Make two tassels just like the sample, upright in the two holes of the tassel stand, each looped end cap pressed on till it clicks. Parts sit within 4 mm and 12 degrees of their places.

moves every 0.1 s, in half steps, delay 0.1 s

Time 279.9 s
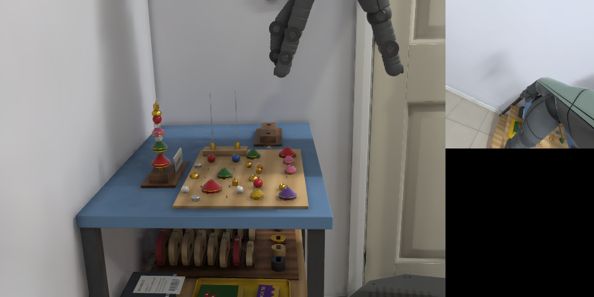C516 R534519402500600500404500528115t519487648i527625649m505626650r484626645e594482476

hold
B495500500
B483500500
B471500500
B466500500
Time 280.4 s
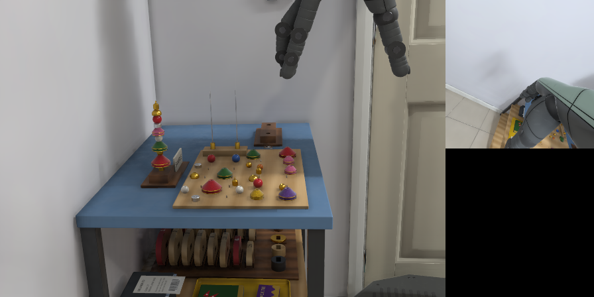C516 R537520401500600500404500528115t519487648i527625649m505626650r484626645e597482475

B471500500
B484500500
hold
hold
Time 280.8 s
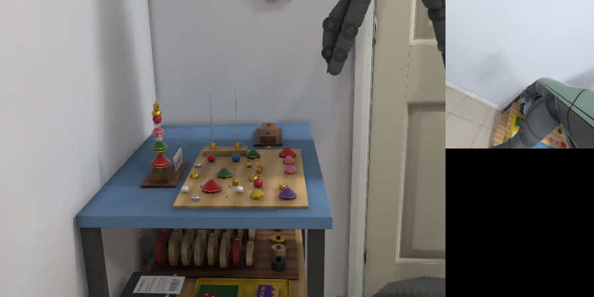C516 R550519398499600501404499528115t519487648i527625649m505626650r484626645e608482472

hold
hold
hold
hold
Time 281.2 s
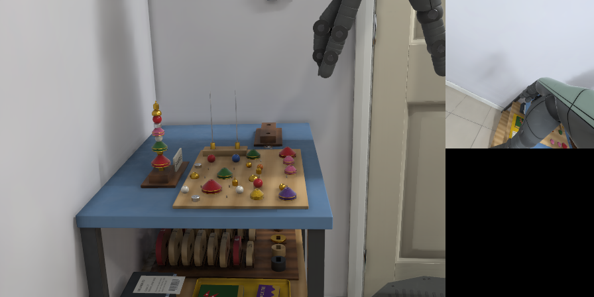C516 R548519398500600500404500528115t519487648i527625649m505626650r484626645e607482472

hold
hold
R500506500
R504516499e500518500
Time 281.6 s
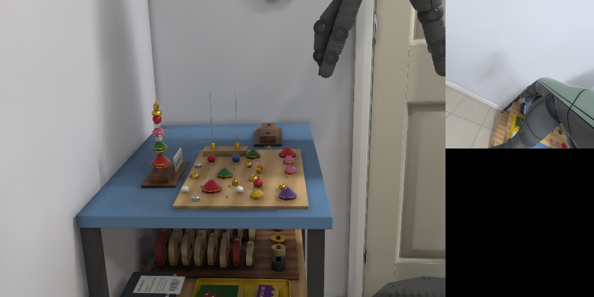C516 R547519398500600500404500528115t519487648i527625649m505626650r484626645e608482472

R504532501e500536500
R500546502e500544500
R498552500e500544502
R498548500e500544500
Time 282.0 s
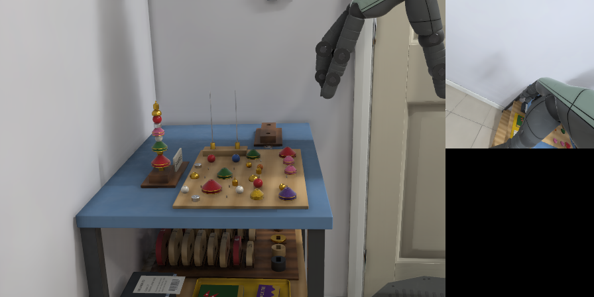C516 R548528398500600500404500528115t519487648i527625649m505626650r484626645e608489472

R502542500e500544500
R502540500e500542500
R500542500e500542500
R498542500e500542500
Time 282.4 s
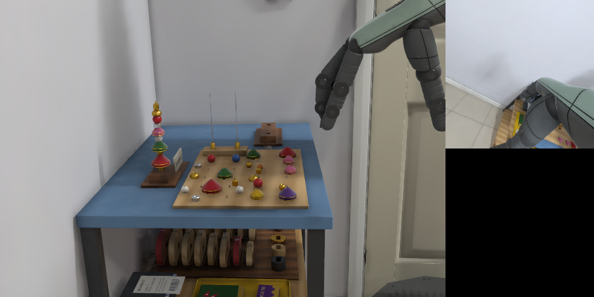C516 R548538398500600500404500528115t519487648i527625649m505626650r484626645e608498472

R500536502e500542500
R500522500e500534498
R502508500
hold
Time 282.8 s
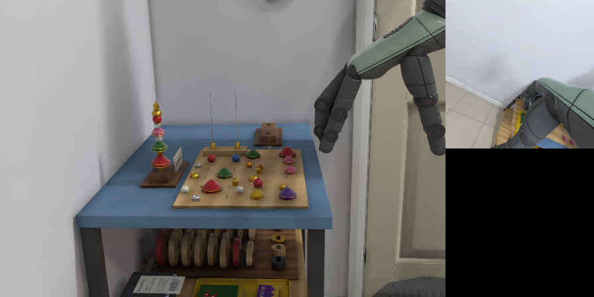C516 R548544398500600500404500528115t519487648i527625649m505626650r484626645e608507472

hold
hold
hold
hold
Ri498500500m500489500r500496501
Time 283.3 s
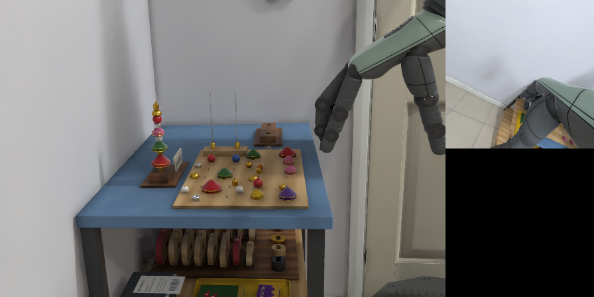C516 R548544398500600500404500528115t519487648i527625649m505626650r484626645e608507472

Ri496500500m500459491r500473498
Ri494500499m501435465r501433476
Ri494500499m503443447r502430446
Rm501470456r503457440
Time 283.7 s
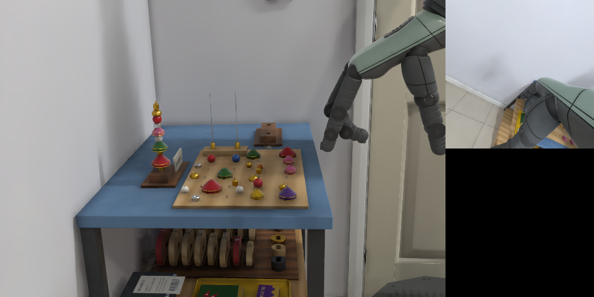C516 R548544398500600500404500528091t519487648i523624649m507569628r484574633e608507472

Rm500494477r502488460
Rm501498492r501501486
Rm501500494r500500495
Rm501499496
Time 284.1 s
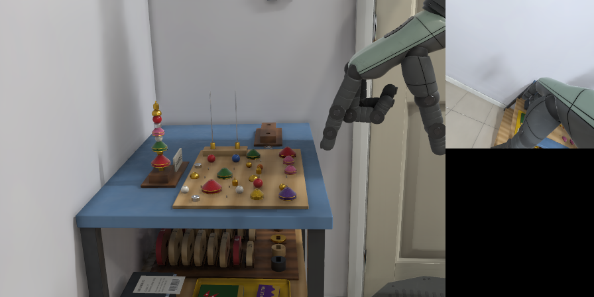C516 R548544398500600500404500528083t520487647i519625648m507553593r487549582e608507472

hold
hold
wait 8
R496500516t500503501i500491502
R493498535498500501500t500506501i500487502
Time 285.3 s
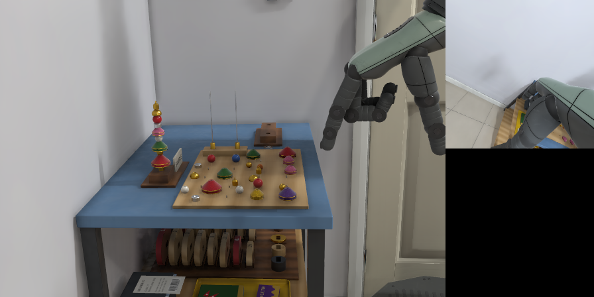C516 R548544398500600500404500528083t519487647i519625648m508552590r486548580e608507472

R488500563496502501500t500509501i500486501
R483502584496502501500t500510500i500489500
R483504597495502503500t500510500i500490500
R484504601495502503500t500510500i500490495
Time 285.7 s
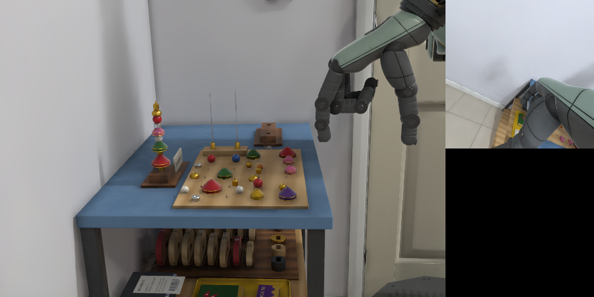C516 R545544413499600497404500528063t520498649i519607650m508552590r486548580e608517481

R484504601496502501500t500511500i501489489
R481502600496502501500t500510497i502490484
R478502602495502503500t500510491i502491486
R480500604495502503500t502511484i502491492
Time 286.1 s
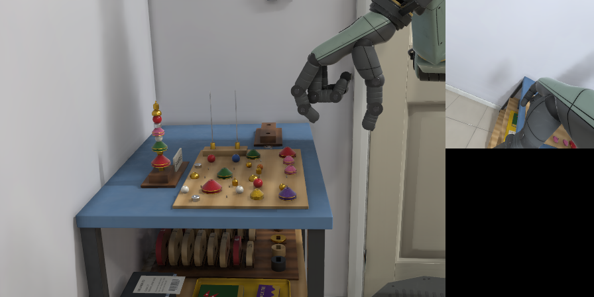C516 R541544435497600492404499530042t520512647i521592636m508552590r486548580e609529498

R480498602496502501500t502509483i501491497
R481498600496502501500t502509489
R481500600496502501500t501509495i501494499
R482502605495502503500t500510499i501495500
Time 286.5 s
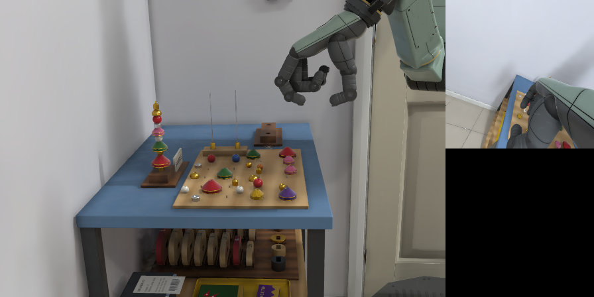C516 R536544457495599487405500531024t522524629i523582631m508552590r486548580e611537513

R482502603495502503500
R484502601495502503500t500502500
R482500601495502503500t500501500i500499500
R483498601493504502500t500502500
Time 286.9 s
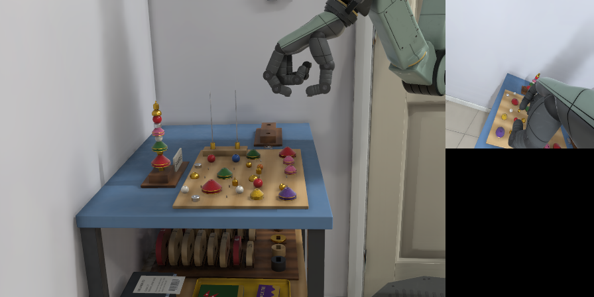C516 R532544480493598482405499532014t522532629i524578631m508552589r486548580e615542527

R483498599t500501500
R483498599495502503500t500502499i500496499m500500499r500500499
R482500601495502503500t500501500i499500500m499500500r501500500
R482502601495502503500t500502499i500499499m499500500r501500500
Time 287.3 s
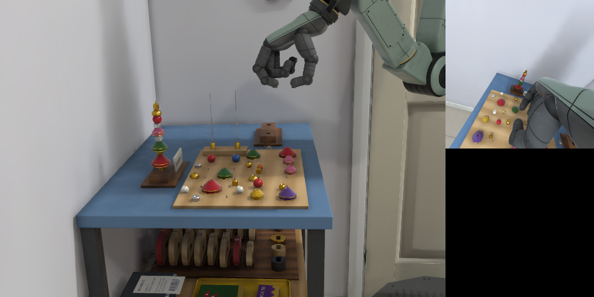C516 R528544502492597477406500533011t522534629i524576630m508552589r486548579e620544538

R483502601495502503500t500501500i500502500m500500501r500500501
R483502599495504503500
R481502598495504503500
R479500598495502503500
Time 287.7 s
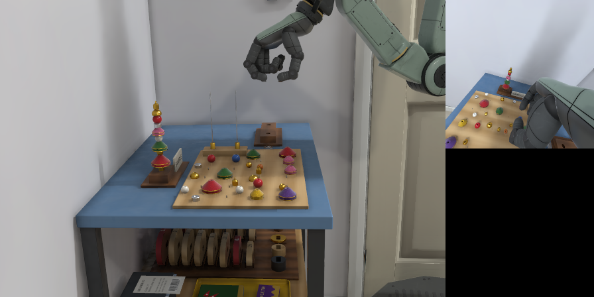C516 R524544524490596473406500534010t522535629i524577630m508552590r487548580e624545544

R482500594495502503500
R488502588496502501500
R491500568498502501500
R492500546500502502500
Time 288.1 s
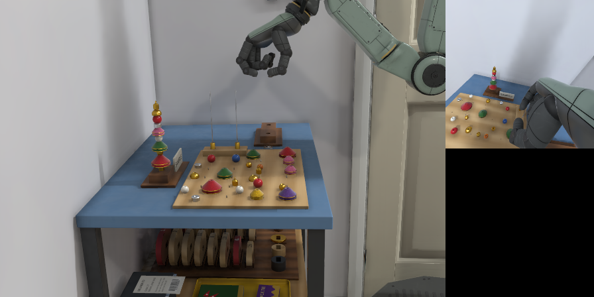C516 R521544544489594468406500535011t522535629i524577630m508552590r487548580e624545548

R495500521
R499500506
hold
hold
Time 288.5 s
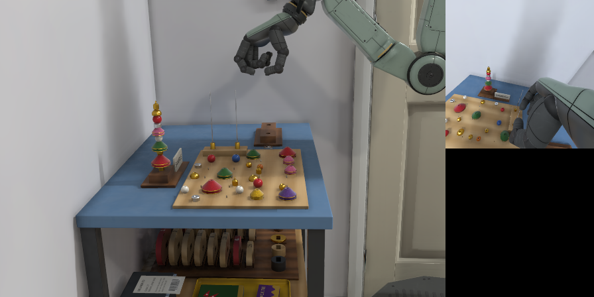C516 R520544548488594468407500536011t522535629i524577630m508552590r487548580e622545549

R498506501500506500500
R495514503500512500500
R495524505500518500500
R494530507500526500500
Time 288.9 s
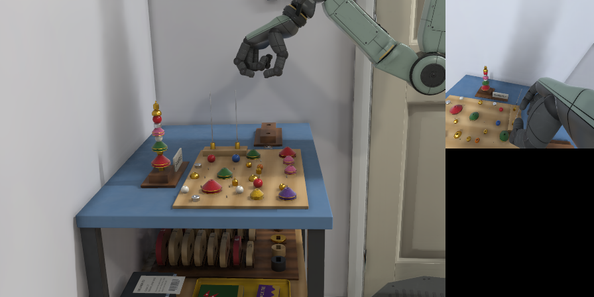C516 R519546548486594469409500541011t522535629i524577630m508552590r487548580e624545548

R494536507500532500500
R494542507500532500500
R492540508501532502500
R492540508501534502500
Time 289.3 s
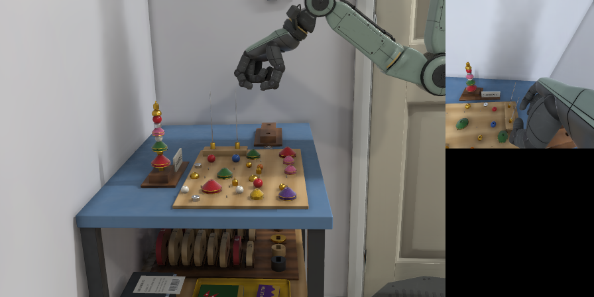C516 R517555550479594473421500561011t522535629i524577630m508552590r487548580e629546547

R492542508500534500500
R492544508500534500500
R492544508500534500500
R492544508500532500500
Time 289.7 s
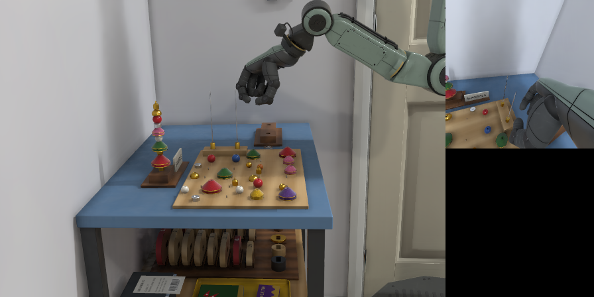C516 R515564552473594479440500580011t522535629i524577630m508552590r487548580e631546547

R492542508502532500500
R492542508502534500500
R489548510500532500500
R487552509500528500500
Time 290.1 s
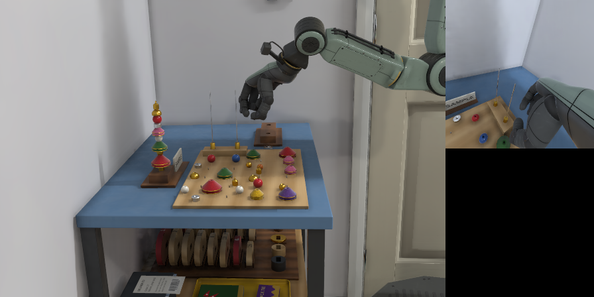C516 R513574555468594487462500592011t522535629i524577630m508552590r487548580e629546546

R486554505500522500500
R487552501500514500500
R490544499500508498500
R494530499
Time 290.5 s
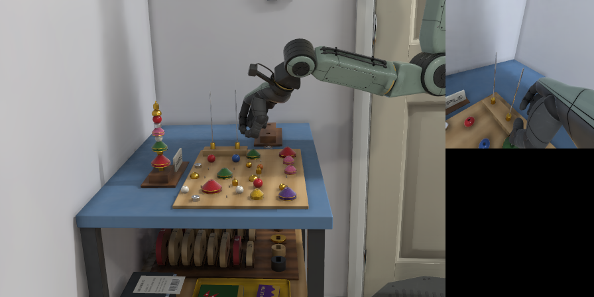C516 R510586556467594492476500597011t522535629i524577630m508552590r487548580e625545545

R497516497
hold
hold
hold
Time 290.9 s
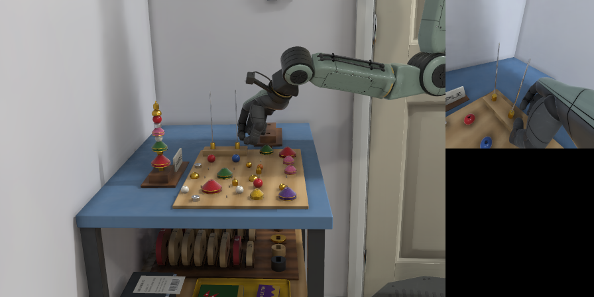C516 R509589556467594492476500597011t522535629i524577630m508552590r487548580e624545545

R492500498
R483502496
R479504495
R481506495
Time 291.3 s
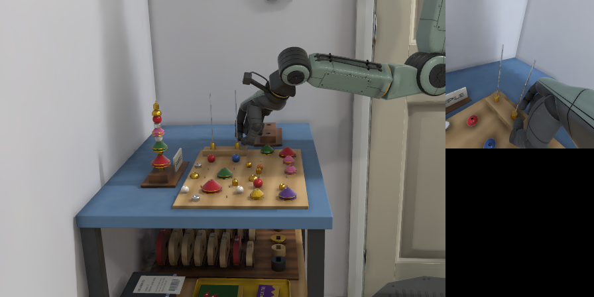C516 R507589555467594492476500597011t522535629i524577630m508552590r487548580e622545545

R486508497
R494508499
R500510500
R500510500
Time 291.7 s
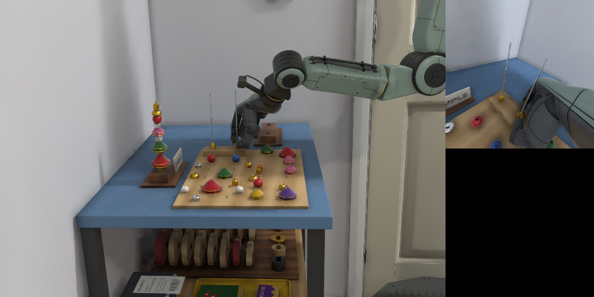C516 R505591554467594492476500597011t522535629i524577630m508552590r487548580e620545544

hold
hold
Rt500502500i500499500
Rt500505500i500496500
hold
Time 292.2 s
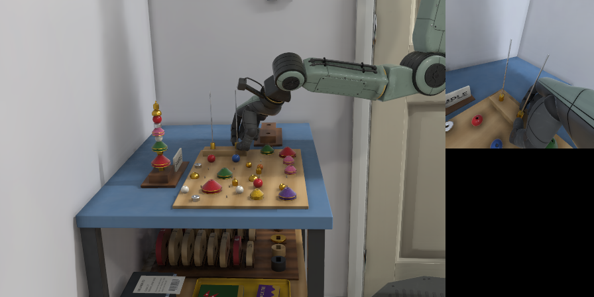C516 R505592554467594492476500597010t522536629i524577630m508552590r487548580e620545544

Ri501495500
Ri501495500
hold
Rt500502500i500495500
